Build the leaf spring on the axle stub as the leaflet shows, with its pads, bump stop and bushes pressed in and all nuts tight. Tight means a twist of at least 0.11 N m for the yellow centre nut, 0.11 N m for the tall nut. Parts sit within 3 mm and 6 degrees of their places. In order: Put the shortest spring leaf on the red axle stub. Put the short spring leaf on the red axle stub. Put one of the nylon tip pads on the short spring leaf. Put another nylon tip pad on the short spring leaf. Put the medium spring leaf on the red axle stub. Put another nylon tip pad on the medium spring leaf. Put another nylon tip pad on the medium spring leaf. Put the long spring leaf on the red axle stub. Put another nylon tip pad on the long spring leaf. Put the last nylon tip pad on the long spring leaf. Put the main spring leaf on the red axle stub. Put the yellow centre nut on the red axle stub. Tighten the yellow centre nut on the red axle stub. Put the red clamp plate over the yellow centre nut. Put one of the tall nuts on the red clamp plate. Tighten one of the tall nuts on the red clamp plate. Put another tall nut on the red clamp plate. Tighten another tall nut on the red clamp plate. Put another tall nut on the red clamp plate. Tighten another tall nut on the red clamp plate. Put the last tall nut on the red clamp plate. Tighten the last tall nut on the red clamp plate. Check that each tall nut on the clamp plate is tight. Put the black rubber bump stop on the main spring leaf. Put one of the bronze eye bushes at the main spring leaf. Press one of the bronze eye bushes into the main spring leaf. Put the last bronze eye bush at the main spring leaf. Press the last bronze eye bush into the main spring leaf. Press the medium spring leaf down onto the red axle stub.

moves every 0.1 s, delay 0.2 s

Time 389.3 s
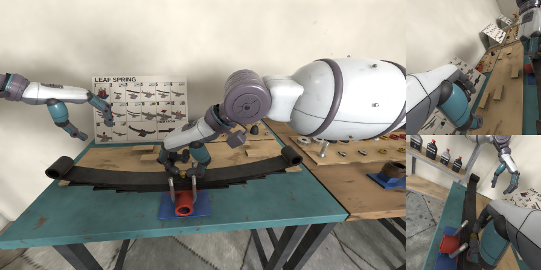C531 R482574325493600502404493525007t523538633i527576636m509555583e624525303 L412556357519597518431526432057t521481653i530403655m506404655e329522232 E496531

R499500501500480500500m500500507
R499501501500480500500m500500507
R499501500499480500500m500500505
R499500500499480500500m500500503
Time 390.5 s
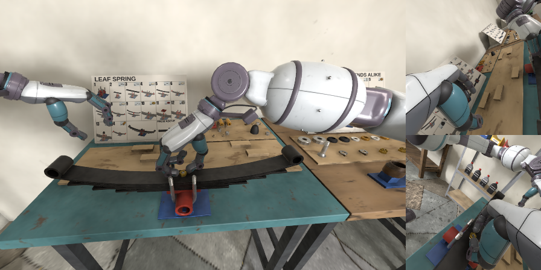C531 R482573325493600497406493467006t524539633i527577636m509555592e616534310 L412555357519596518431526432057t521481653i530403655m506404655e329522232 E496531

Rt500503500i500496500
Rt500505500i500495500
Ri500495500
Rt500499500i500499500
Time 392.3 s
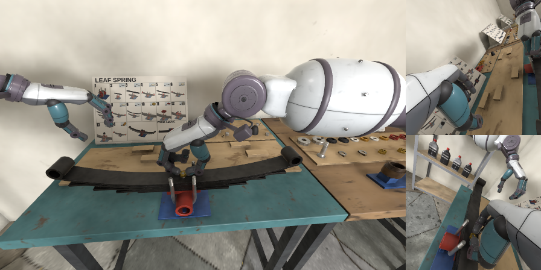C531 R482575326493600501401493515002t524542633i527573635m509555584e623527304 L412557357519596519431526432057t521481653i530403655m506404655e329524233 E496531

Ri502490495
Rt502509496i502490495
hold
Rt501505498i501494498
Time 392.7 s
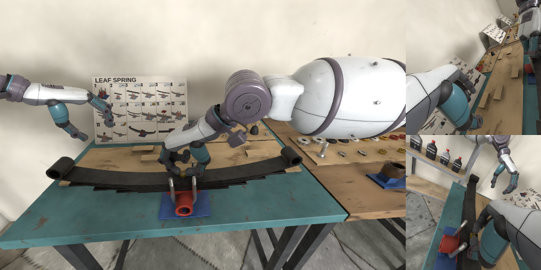C531 R483574326493600501404493526001t524542633i527574636m509555584e625523303 L412556357519597518431526432057t521481653i530403655m506404655e329522232 E496531

Rt500501500i501500500
Rt500499500i500501500
hold
Rt500498500i499502500
Rt500498500
Rt500498500i500503500
Rt500499500i500502500
R499500500500496500500m500500504
R499500500500488500500t501500500m500500506
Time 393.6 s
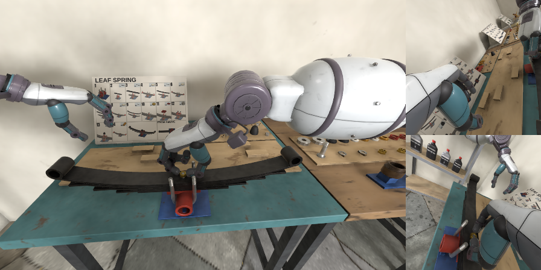C531 R483574326493600501404493525005t523540633i527577636m509555584e625523303 L412556357519597518431526432057t521481653i530403655m506404655e329522232 E496531

R499500501500482500500i500500499m500500507
R499500501500480500500
R499500501500480500500m500500503
R499500500500480500500
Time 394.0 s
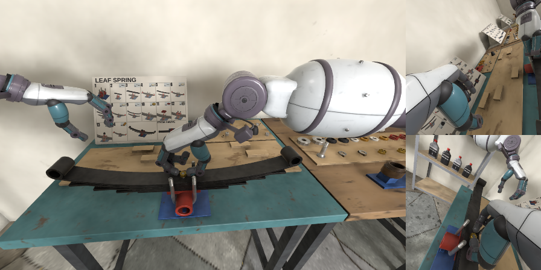C531 R482574326493600501400493507005t524540633i527577635m509554591e624526304 L412556357519597518431526432057t521481653i530403655m506404655e329522232 E496531

R499500500499479500500e486510511
R499501500499479499500
R499500500500484500500
hold
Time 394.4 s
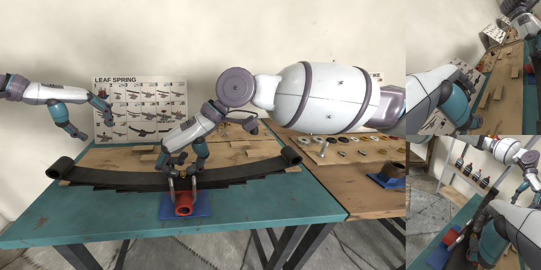C531 R482574325493600498403493477005t524540633i527577635m509554593e619531308 L412556357519597518431526432057t521481653i530403655m506404655e329522232 E496531

hold
hold
hold
Rt500499500i500497500
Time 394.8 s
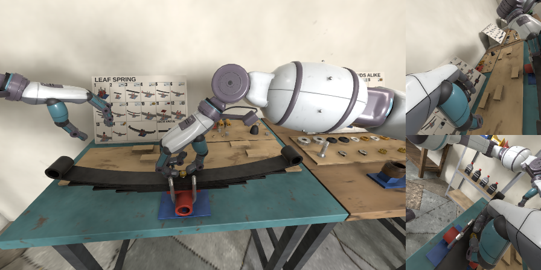C531 R482574325493600498406493467006t524539633i527577635m509554593e617533310 L412556357519597518431526432057t521481653i530403655m506404655e329522232 E496531

Ri500496500
Ri500496500
Ri500498500
Rt500504499i500497499m500500499
Rm500500498
R501500500500504499500t500505499m500500497
R501500500500512499500
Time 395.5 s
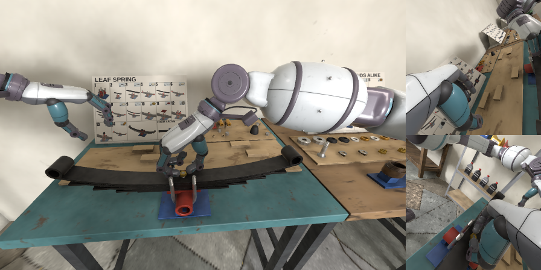C531 R482574325493600498406493467005t524539633i527574635m509554593e617533310 L412556357519597518431526432057t521481653i530403655m506404655e329522232 E496531

R501501500500518500500i501497498m500500498
R501501500500520501500t501503499e513487489
R501502500500520501500
R501502500500521500500
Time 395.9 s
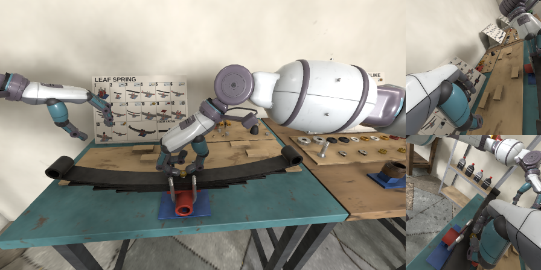C531 R482574325494600499402494482003t523541633i527574635m509555590e619531308 L412556357519596518431526432057t521481653i530403655m506404655e329522232 E496531

R501501500500521500500
R501501500501520500500
R501501499501515500500e506488494
R500501499500508501500
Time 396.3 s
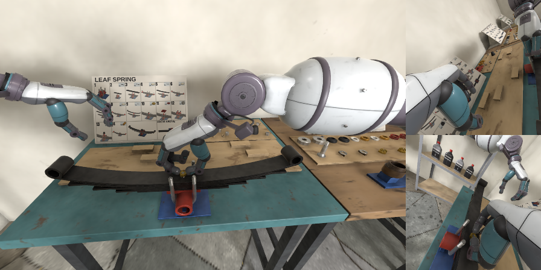C531 R482574326493600500401494512002t524541633i527573634m509555589e623525304 L412556357519596518431526432057t521481653i530403655m506404655e329522232 E496531

Rt501504499i500496499m500500498
Ri500495499
Rt501505498
Rt501503499i501497499
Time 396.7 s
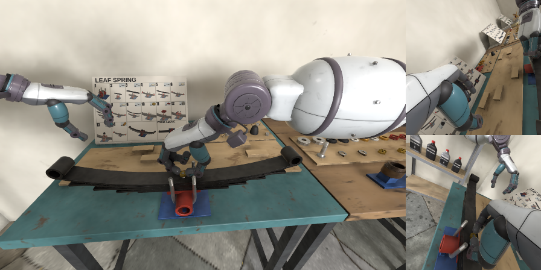C531 R482574326493600501404493526002t524541633i527574634m509555588e625523303 L412556357519597518431526432057t521481653i530403655m506404655e329522232 E496531

Rt500500499i500500499m500500501
Rt500499500i500501500
Ri500502500
Rt500499500
Rt500499500i500501500
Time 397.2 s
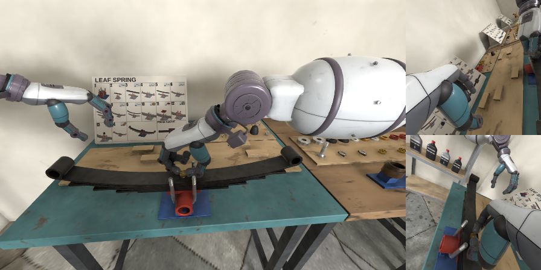C531 R482574326493600501404493526003t524541632i527574635m509555588e625523302 L412556357519597518431526432057t521481653i530403655m506404655e329522232 E496531

R500500500500495499500t500499500
R500500500500488499500
R499500500500482500500i500501500m500500501
R499499501500480500500m500500502
R499499501500480500500e492511508
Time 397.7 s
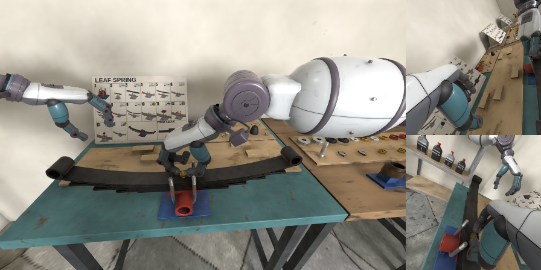C531 R483574326494600501402493518004t524540632i527575635m509555588e624524303 L412556357519597518431526432057t521481653i530403655m506404655e329522232 E496531

R499500501500480500500
R499501500499480500500m500500502
R499500500499480500500t500500501e486511511
R499500500500484500500i499501501m500500502
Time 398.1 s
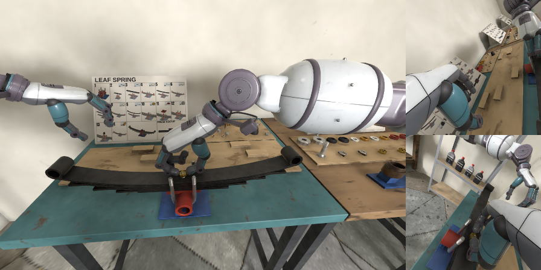C531 R482574326493600500401493488005t524540633i527576635m509555590e621529306 L412556357519597518431526432057t521481653i530403655m506404655e329522232 E496531

R499500500500492500500
hold
R500500500
hold
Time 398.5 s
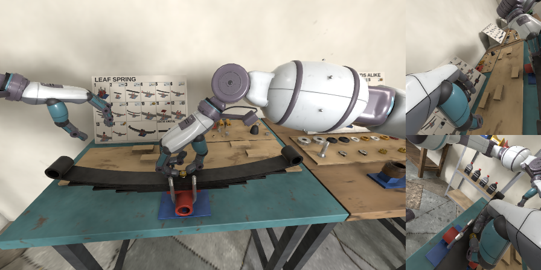C531 R482574325493600498406493467006t524539633i526577636m509554592e617532309 L412556357519597518431526432057t521481653i530403655m506404655e329522232 E496531

Ri500496500m499500501
Ri501495500
Ri501494500
Rt501503499i501497499
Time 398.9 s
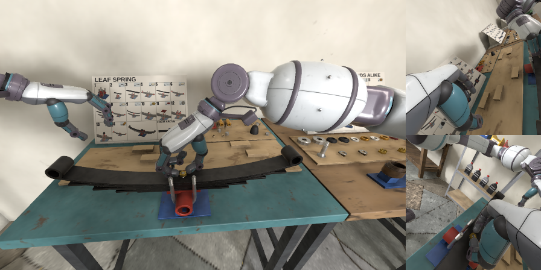C531 R482574325493600498406493467005t524539634i526575636m508554593e616532310 L412556357519597518431526432057t521481653i530403655m506404655e329522232 E496531

Rt501508497i501494496m500500497
Rt501505498i501497497m501499496
Ri500497498m501500496
Rt500505498
R501500500500504500500i500495498m500501497
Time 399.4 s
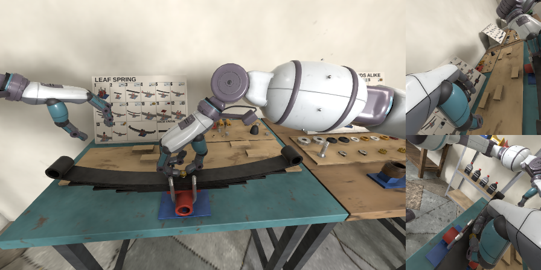C531 R482574325493600498406493467003t524540633i527573635m509554590e616532310 L412556357519597518431526432057t521481653i530403655m506404655e329522232 E496531

R501500500500512500500t501506498i501495498m500500497
R501501500500518500500t501506498i501494498m500500496e512487490
R501501500500520500500m500500497
R501501500500520500500t501507497i501493497
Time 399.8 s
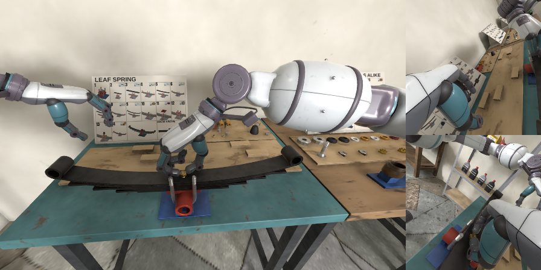C531 R482574325493600498404493475003t524541633i527574635m509555587e618531308 L412556357519596518431526432057t521481653i530403655m506404655e329522232 E496531

R501501499500521500500t501508497
R501501499500521500500i502492496
R501502499501520500500t501509496e506485493
R501501500501515500500i502491496
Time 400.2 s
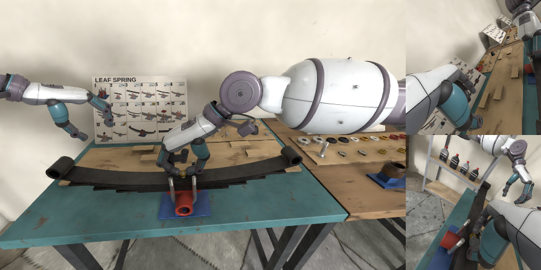C531 R482574326493600500400493504003t524541633i527573635m509555584e623526305 L412556357519596518431526432057t521481653i530403655m506404655e329522232 E496531

R500501500500508500500t501510496
Ri501490495
Rt502511495
Rt502512495i502489495
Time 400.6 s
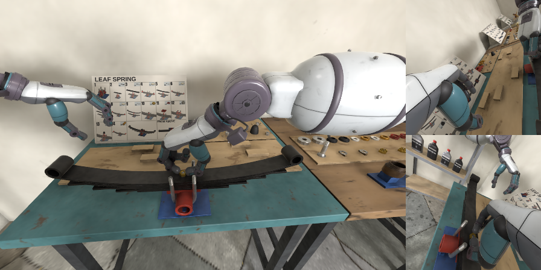C531 R483573326494600501403493525003t524541633i527574636m509555584e624521302 L412555357519596518431526432057t521481653i530403655m506404655e329522232 E496531

R500502500t501506498i501494498
R500502499t499500500i501500500
Rt499499500i500501500
hold
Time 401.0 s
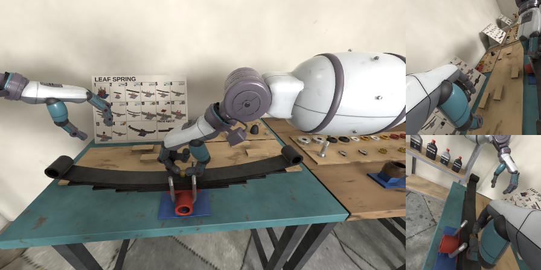C531 R482573326493600501404493526002t524541633i527574636m509555584e624521302 L412555357519596518431526432057t521481653i530403655m506404655e329522232 E496531

Rt500498500i499501500
Rt501498500i500502500
Rt501498500i500502500
Ri500502500
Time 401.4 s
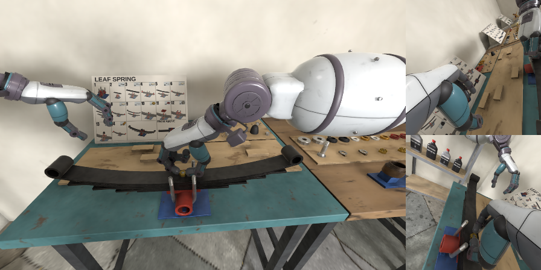C531 R482574325493600501404493525005t523540633i527575636m509555584e624521302 L412555357519597518431526432057t521481653i530403655m506404655e329522232 E496531

R500500500500496500500m500500501
R500500500500488500500t500501500m500500505
R499500501500482500500m500500507e496508505
R499500501500480500500m500500506
R499499501500479500500m500500504
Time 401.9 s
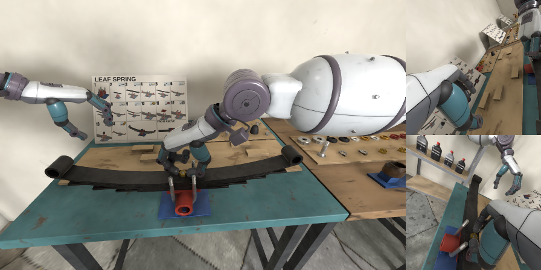C531 R482574325493600501402493518007t524538633i527577636m509555585e624522303 L412555357519596518431526432057t521481653i530403655m506404655e329522232 E496531

R499500500500480500500
R498500501500480500500
R498500501499480500500m500500501
R499500501499484500500e488507509
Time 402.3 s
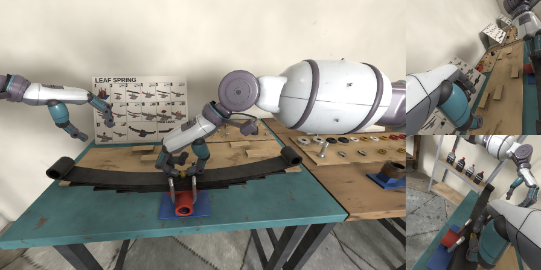C531 R482574326493600500401493488006t524539633i527577636m509554592e621528306 L412557357519597518431526432057t521481653i530403655m506404655e329522232 E496531

hold
hold
hold
Ri500496500
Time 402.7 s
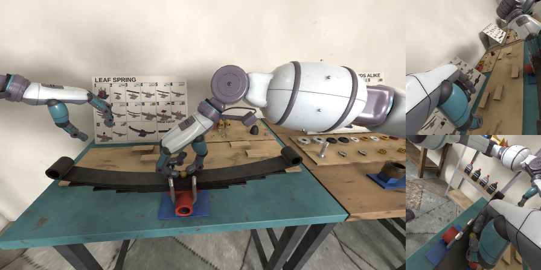C531 R482574326493600498406493467006t524539633i527577636m509554593e617532310 L412556357519597518431526432057t521481653i530403655m506404655e329522232 E496531

R500500500i500495500
Ri500495500
Ri500499500
Rt500507497i501494496m500500498
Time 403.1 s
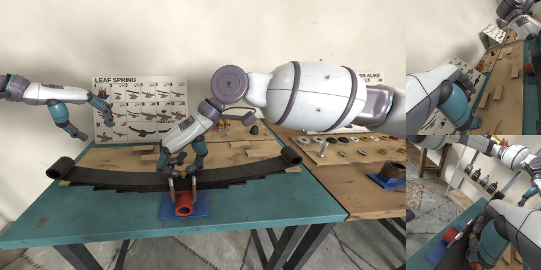C531 R482574326493600497406493467004t524539633i527574636m509554593e616532310 L412556357519597518431526432057t521481653i530403655m506404655e329522232 E496531

Rt501514494i502488493m500499496
Rt502517492i503485491
R500500500500499500500i503486493m500500496
Rt503517492i503485492m500500496
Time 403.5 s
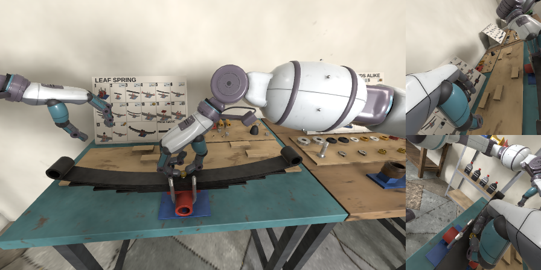C531 R482574326493600497406493468002t524541633i527572635m509554590e616531310 L412556357519597518431526432057t521481653i530403655m506404655e329522232 E496531

Ri503484492m500500496
R500501500500504500500m500500496
R501501500500512500500
R501501500500518500500t503518491m500500496
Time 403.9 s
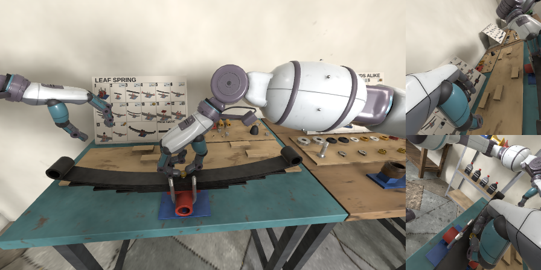C531 R482574326493600497406493468002t524541633i527572635m509554585e616532310 L412556357519597518431526432057t521481653i530403655m506404655e329522232 E496531

R501501500500520500500
R501501499500520500500m500501497e513483489
R501501499500521500500
R501501499500521500500
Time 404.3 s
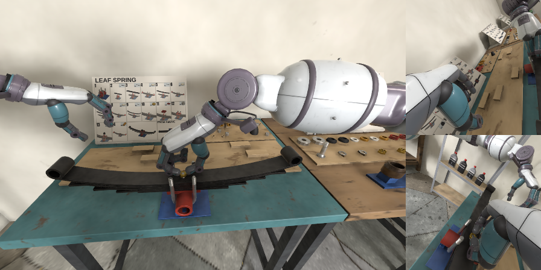C531 R482574326493600499401493492001t523541633i527572635m509554581e620528307 L412556357519596518431526432057t521481653i530403655m506404655e329522232 E496531

R501501499500520500500m500501499
R501501499500516500500
hold
hold
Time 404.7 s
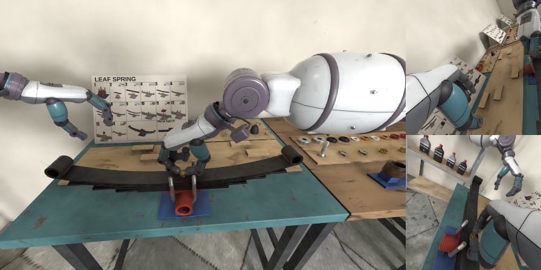C531 R482573326493600501403493522002t523541633i527572635m509555579e624521303 L412555357519596518431526432057t521481653i530403655m506404655e329522232 E496531

hold
Rt502509496i502492496
Rt499500500i500499500
Rt500499500i500501500
hold
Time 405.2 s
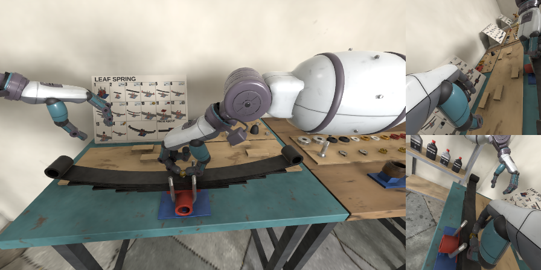C531 R482573326493600501404493525002t523541633i527572635m509556579e624520302 L412555357519597518431526432057t521481653i530403655m506404655e329522232 E496531

Rt500498500i499502500
Rt500498500
Rt500497500i499503500
Rt500499500
Ri500502500m500500501
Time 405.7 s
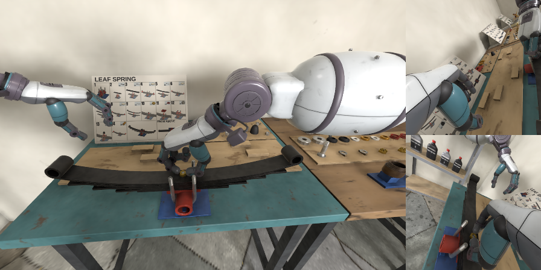C531 R482573325493600501403493525007t523538633i526576635m509556579e624520302 L412555357519597518431526432057t521481653i530403655m506404655e329522232 E496531

Rt501501500m500499506
R500500500501496500500m500498509
R499500500500488500500m500498509
R499500500500482500500m500500507e495509506
R499501501500480500500m499501505
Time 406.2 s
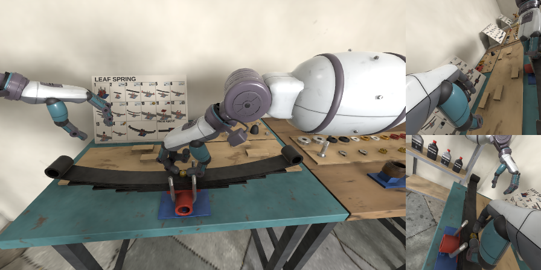C531 R482573325493600502403493523006t524539633i526577636m509554584e624520302 L412555357519596518431526432057t521481653i530403655m506404655e329522232 E496531

R499500501500480500500
R499499500499480500500e491512509
R499500499499479500500t500501500
R499500500500479500500
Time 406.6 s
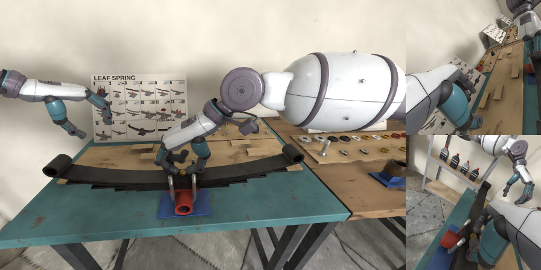C531 R482572325493600500400493496006t524539633i527577636m508554592e622524305 L412554356519596519431526432057t521481653i530403655m506404655e329522232 E496531

R500502501500484499500
hold
hold
R500499499499500500500
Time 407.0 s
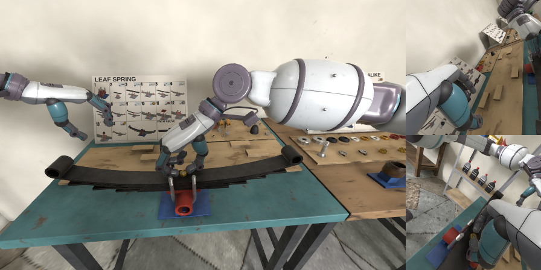C531 R482573325493600498405493468006t524540633i527577636m508555592e617530309 L412556357519597518431526432057t521481653i530403655m506404655e329522232 E496531

hold
hold
Rt500503500i500496500
Rt500505500i500495500
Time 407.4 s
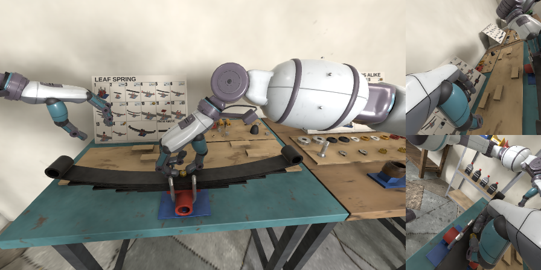C531 R482573325493600497406493467005t524540633i527577636m508555592e616531310 L412555357519597518431526432057t521481653i530403655m506404655e329522232 E496531

Rt500499500i501495500
Rt500500499i500499499
Rt501503498i501496498m500500499
Ri500497498m500500498
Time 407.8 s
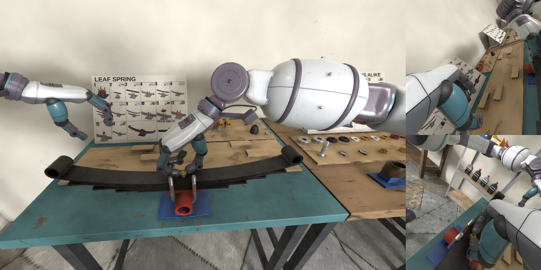C531 R482573325493600497406493467003t524541634i527574636m508555592e616531310 L412555357519597518431526432057t521481653i530403655m506404655e329522232 E496531

Rt501505499m501500497
Rm501500497
R500501500500505500500i501496498m500500497
R501501500500512500500t500505498i501495498e510490492
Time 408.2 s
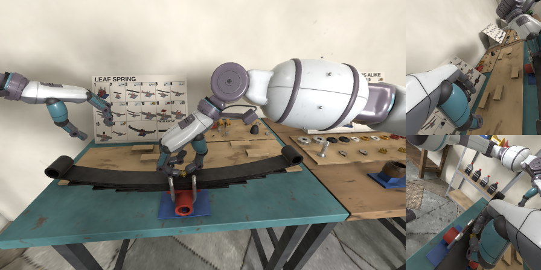C531 R482573325493600497406493467003t524540633i527573635m508555590e616531310 L412555357519597518431526432057t521481653i530403655m506404655e329522232 E496531

R501501500500518500500t500506498m500500498
R501501500501520500500i501494497m500500498
R501501500501521500500t501507497i501493497
R501501500500521500500
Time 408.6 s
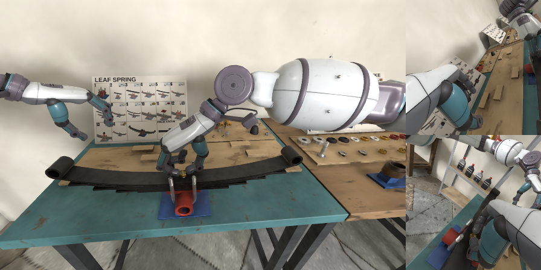C531 R482574325493600498402493481002t524541633i527574636m508555587e619528307 L412556357519596518431526432057t521481653i530403655m506404655e329522232 E496531

R500501500500520501500m500500499e508484491
R500501499500520501500t501508496i502492496
R500501499501516500500
R500501499501508500500t501510496i502491496m500500499
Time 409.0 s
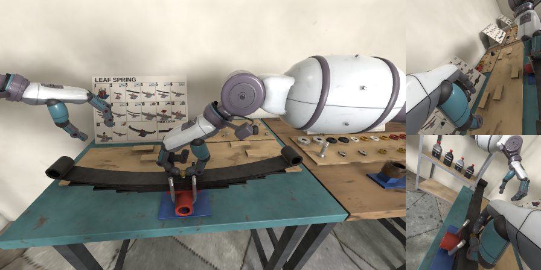C531 R482574326493600500401493511002t524541633i527574636m509555586e623522303 L412556357519596518431526432057t521481653i530403655m506404655e329522232 E496531

hold
Rt501511496i501489495m500500499
R500501499500500500500
Rt501506497i501494497
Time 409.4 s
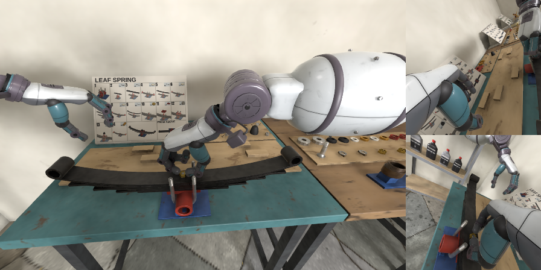C531 R482574326493600502404493525002t524541633i527574636m509555585e624519302 L412556357519597518431526432057t521481653i530403655m506404655e329522232 E496531

R499501500t500499500i501500500
hold
Rt500499500i500501500
Rt500498500i500502500
R500501500t500498500i500502500
Rt500498500i500502500
hold
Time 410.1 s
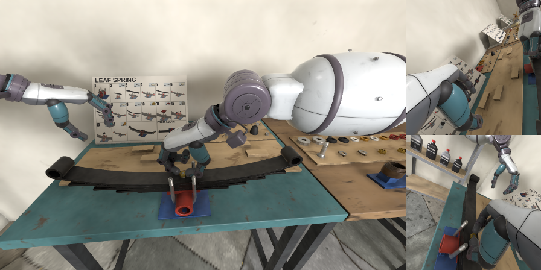C531 R482574326493600502404493525004t524540633i527575636m509555584e624519302 L412556357519597518431526432057t521481653i530403655m506404655e329522232 E496531

R500500500500496500500t501500500i499502500m500500503
R499500500500488500500t500501500i499501500m500500506
R499500500500482500500t500501500m500500507
R499500500499480500500e493511507 Le500501500
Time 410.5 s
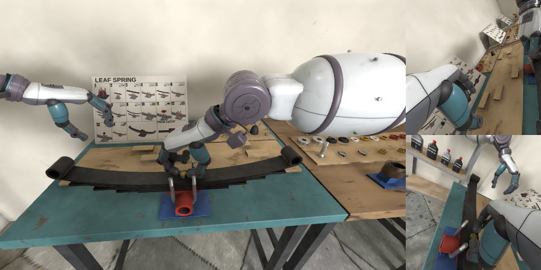C531 R482574326493600502403493523007t524538633i527577636m509555585e624520302 L412556357519596518431526432057t521481653i530403655m506404655e329522232 E496531

R500500501499480500500m500500503
R500500500500480500500
R499500500500479500500
R499500500499479499500
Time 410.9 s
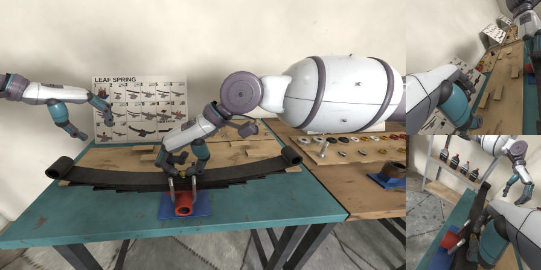C531 R482574325493600500400493496006t524539633i526577636m509555592e622524305 L412556357519597518431526432057t521481653i530403655m506404655e329522232 E496531

R499501501499484499500e489507509
hold
hold
R501500500500500500500
